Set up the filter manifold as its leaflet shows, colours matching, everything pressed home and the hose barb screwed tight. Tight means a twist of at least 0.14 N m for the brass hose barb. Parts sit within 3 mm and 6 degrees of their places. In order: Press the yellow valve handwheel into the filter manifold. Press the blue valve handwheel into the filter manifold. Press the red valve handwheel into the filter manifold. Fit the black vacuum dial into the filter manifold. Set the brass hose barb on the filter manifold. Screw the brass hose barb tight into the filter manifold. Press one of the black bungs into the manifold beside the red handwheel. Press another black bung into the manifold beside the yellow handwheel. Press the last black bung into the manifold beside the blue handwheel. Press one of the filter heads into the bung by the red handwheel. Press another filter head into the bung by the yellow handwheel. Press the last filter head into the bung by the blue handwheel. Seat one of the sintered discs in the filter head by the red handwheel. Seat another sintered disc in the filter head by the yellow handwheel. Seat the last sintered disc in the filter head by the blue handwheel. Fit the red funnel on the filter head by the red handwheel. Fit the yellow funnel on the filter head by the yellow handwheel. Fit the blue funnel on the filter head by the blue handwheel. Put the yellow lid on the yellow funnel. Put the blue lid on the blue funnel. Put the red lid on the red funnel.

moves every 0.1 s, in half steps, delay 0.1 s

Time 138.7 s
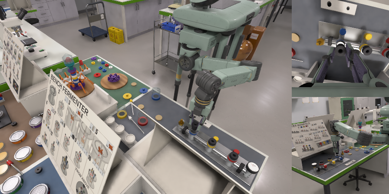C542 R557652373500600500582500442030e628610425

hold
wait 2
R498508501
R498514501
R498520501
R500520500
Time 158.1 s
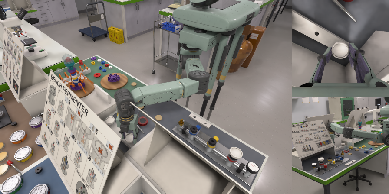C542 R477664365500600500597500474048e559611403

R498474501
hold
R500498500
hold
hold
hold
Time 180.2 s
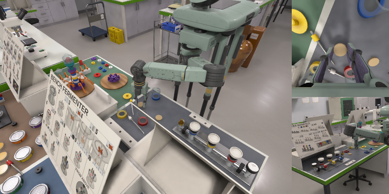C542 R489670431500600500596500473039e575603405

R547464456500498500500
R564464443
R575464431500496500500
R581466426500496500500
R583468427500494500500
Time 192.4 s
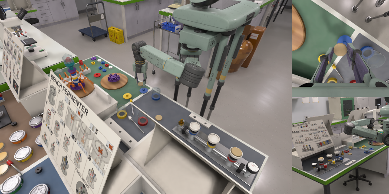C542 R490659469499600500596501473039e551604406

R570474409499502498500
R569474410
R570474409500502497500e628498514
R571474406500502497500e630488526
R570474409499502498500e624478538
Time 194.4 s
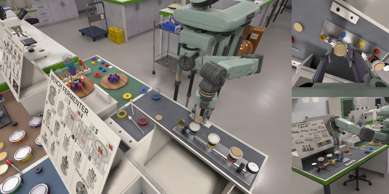C542 R562642373500600501594501465039e629603429

R559514418e491514486
R547518431
R527520454
R514522476
R504516492
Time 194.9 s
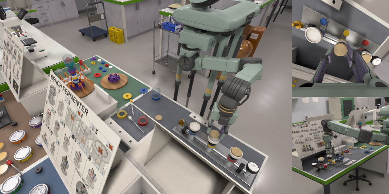C542 R574646357500600500594500465039e628607426

R500506497500500500500
hold
hold
R499508498
R499516498
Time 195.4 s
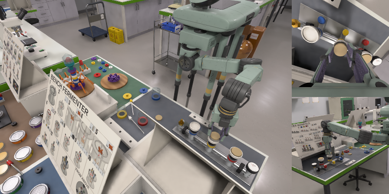C542 R574647356500600500594500465039e628608425

R499516498
R498512501
R498510501
R500508500
hold
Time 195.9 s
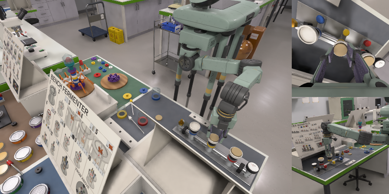C542 R574651356500600500594500465039e628609425

hold
hold
R500502500500500500515
R500502500500500500514
hold
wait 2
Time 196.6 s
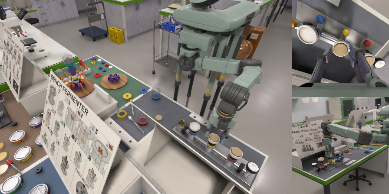C542 R574651356500600500594500465053e628610425

hold
R500496500
R497482503
R491466508500500500503
R471456524
R449458542500502500500
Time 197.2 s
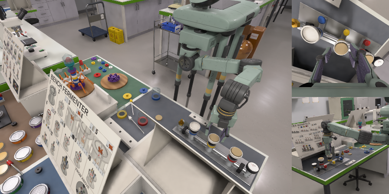C542 R573648356500600500594500465054e628608425

R430466560500506500500
R422482566500508500500
R420498570500510500500
R420512573503512500500
R422524572503514500500
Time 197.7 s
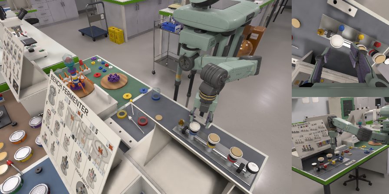C542 R556641371500600499592500461056e625603425

R422532569501514502500e482500484
R425536566501514502500
R426538568501514502500
R425544566501514502500
R424546565501512502500
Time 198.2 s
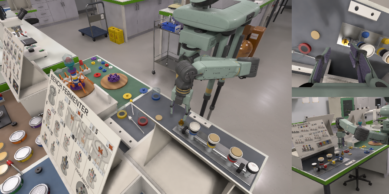C542 R537649389500600500586500450056e620603420

R428548561501510502500
R433550560500508500500
R450550549
R462548539501502502500
R478538523
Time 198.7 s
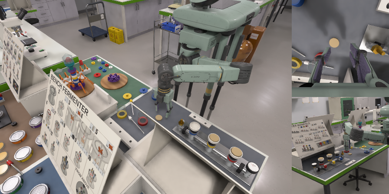C542 R519661405501600499582499443056e609606413

R489528512
R495516504
R498506501
hold
hold
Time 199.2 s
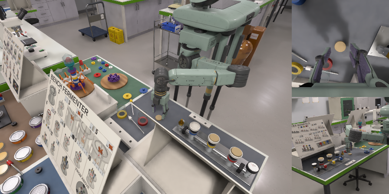C542 R516668408500600500582500443056e606609411

R497514497
R496528495
R497532497
R498526501e499504498
R500520503
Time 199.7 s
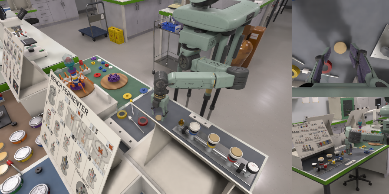C542 R515673408500600501582501443056e606611410

R500514500
R500508500
hold
hold
R500500500500500500476
hold
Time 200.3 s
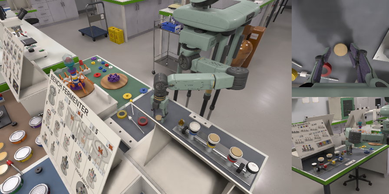C542 R515676408500600500582500443056e606612410

hold
hold
hold
hold
hold
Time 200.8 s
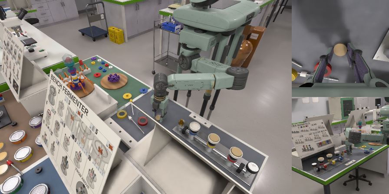C542 R515676408500600500582500443039e606612410

hold
R500498500500500500490
R500490500
R502482499
R502474499
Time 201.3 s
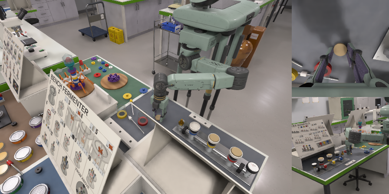C542 R515675408500600500582500443039e606611410

R500472500
R500482500
hold
hold
R505482496
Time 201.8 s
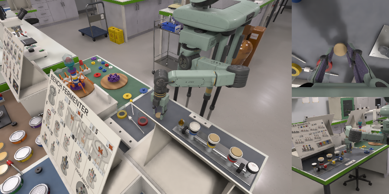C542 R516670408500600500582500443039e606609410

R514462489
R531444475
R546436462
R556432452
R559432449
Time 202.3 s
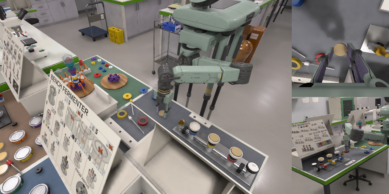C542 R521660403499600500582501443039e611606414

R562438449
R567442446
R570452443
R574464439
R577480437e529500523
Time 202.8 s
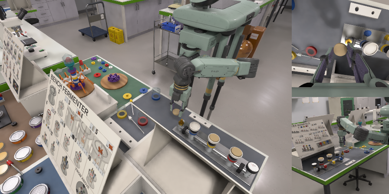C542 R538644389499600501582501443039e620603421

R576492438499500498500
R561510448
R544526459
R527532476
R511526488
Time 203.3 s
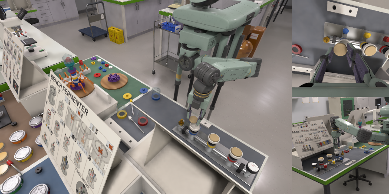C542 R556645374500600501582501442039e627607425

R503516497
R500506500
hold
hold
R499506498
R499514498
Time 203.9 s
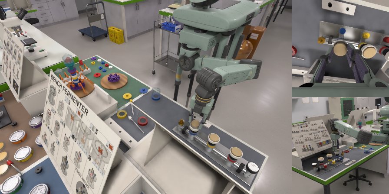C542 R557648373500600500582500443039e628608425

R500516500
R501514502
R500512500
R500510500
hold
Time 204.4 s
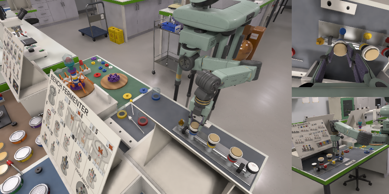C542 R557651373500600500582500442039e628610425

hold
R500506500500500500515
R500506500500500500513
hold
hold
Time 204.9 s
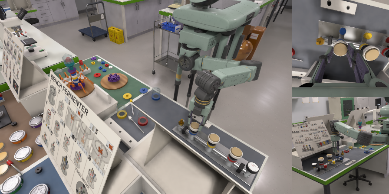C542 R557651373500600500582500442046e628610425

hold
hold
R497490500
R494474502
R476460509500498500522
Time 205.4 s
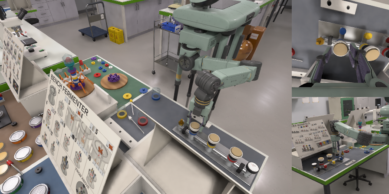C542 R556650373500600500582500442052e628610425

R452454521500492500500
R427456531500486500500
R412466538500482500500
R403478543500482500500
R402492544500482500500e441468476
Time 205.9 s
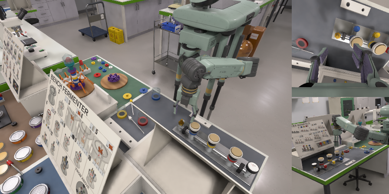C542 R540640380500600500587500451074e620602421

R400504543501480502500e436472475
R402514541501480502500
R404520540501482502500
R405522542500482500500
R406526540500482500500
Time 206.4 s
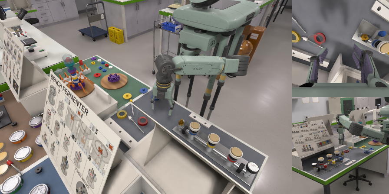C542 R515643391500600500594500467074e603596414

R408530539498482501500e427520467
R417536534500484503500e432532468
R433544529501486502500
R456542518501490502500
R476536509
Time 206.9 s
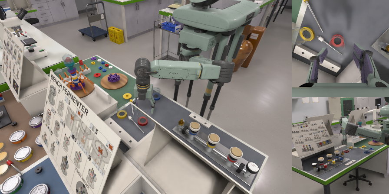C542 R494652400501600500598499481074e584599407

R491524502
hold
R501502502
hold
R500500500
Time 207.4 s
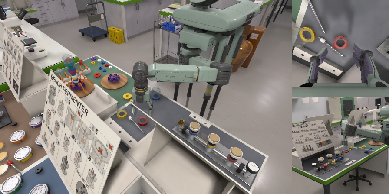C542 R492656401500600500598500482074e582602406

R499510498
R498526501
R498538501
R498538501
R500528500
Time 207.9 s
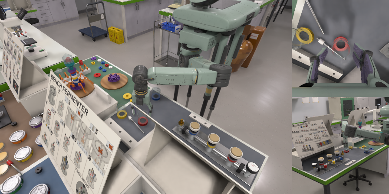C542 R492662401500600501598500482074e582604405

R500518500
R502510499
hold
R500502500
R500500500500500500475
hold
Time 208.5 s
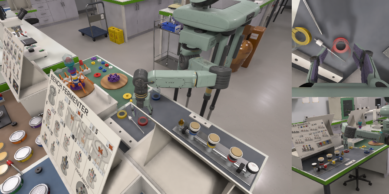C542 R492665401500600500598500482074e582606404

hold
R500500500
hold
hold
hold
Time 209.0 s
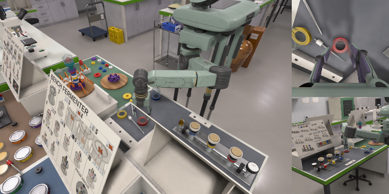C542 R492665401500600500598500482057e582606404

hold
R500500500500500500490
R500492500
R500482500
R500474500
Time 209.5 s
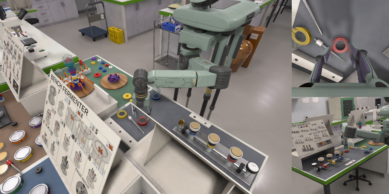C542 R492665401500600500598500482056e582606404

R500474500
hold
R500494500
hold
hold
R514482491
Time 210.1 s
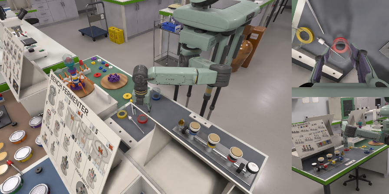C542 R492660401500600500598500482056e582604405

R530466480
R555452466
R574452455500498500500
R588452449
R591454447499496498500
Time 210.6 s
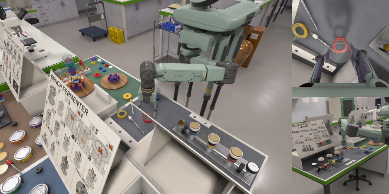C542 R502651395499600500598501483056e591601408

R591456444499494498500
R591458441500494497500
R591462444502494499500
R591464444500494500500
R593466443499494498500e544492529
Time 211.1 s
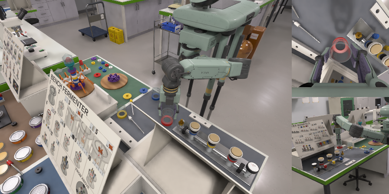C542 R526640380500600501599501487056e607600414

R596470440499492498500e537490526
R596476437499492498500
R596484434500492500500
R596486434500494500500
R597488436499494498500
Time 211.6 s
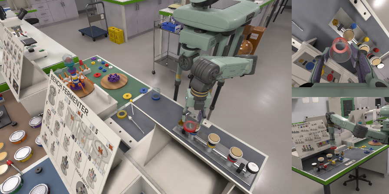C542 R550633364499600500600501493056e616599420

R597490439499494498500
R597494439499494498500
R599498437499496498500
R597502436499496498500
R584510444
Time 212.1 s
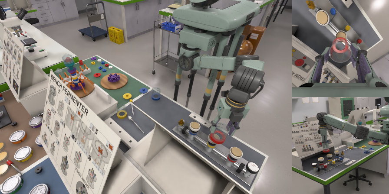C542 R576631348499600501600501498056e619601421

R571518455
R546524470
R521524485
R505516493
R500506497
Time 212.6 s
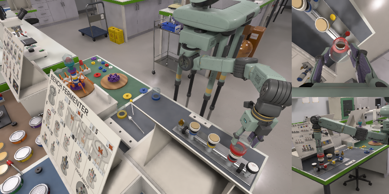C542 R592635338499600501600501499056e618603419

hold
hold
R498504501
R500510503
R500514503
R498516501
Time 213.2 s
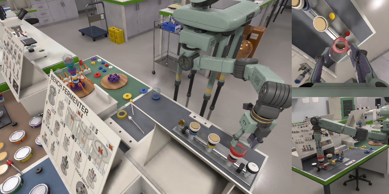C542 R592637338500600500600500499056e619604419

R498516501
R501518502
R501518502
R500514500
R500514500
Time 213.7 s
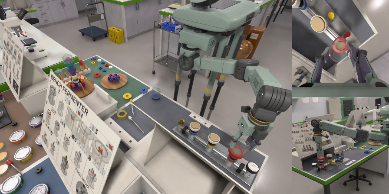C542 R592641338500600500600500499056e621606420

hold
hold
R500508500
R500504500502500499514
R500502500
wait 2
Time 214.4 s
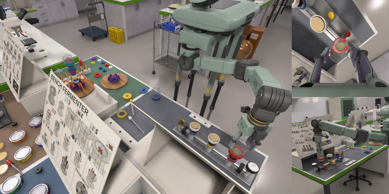C542 R592641338500600500600500499063e621606420

R500496500
R498480501
R495462504
R480458511
R462470520500500500504
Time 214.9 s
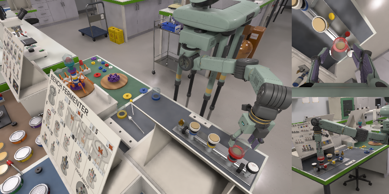C542 R592637339500600500600500499071e619604420

R438482535
R416490548
R405496554
R399500557
R402502557501500502500
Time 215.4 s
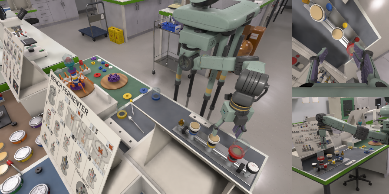C542 R575633348501600499600499499075e619601421

R403502558e486488496
R403504558
R403506556
R402508554
R401508555
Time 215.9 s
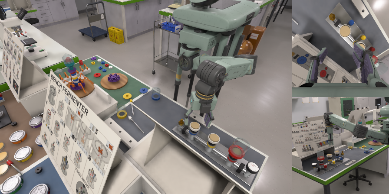C542 R550633363501600500600499500075e615599419

R402508554
R403508556
R405512554
R405514554
R403516556
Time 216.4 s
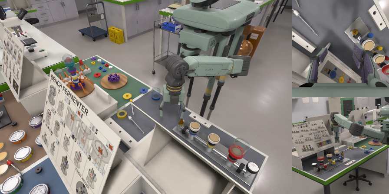C542 R524636378500600500600500500075e603597414

R401518555e435488483
R403520556
R406520556
R408520555
R408522555
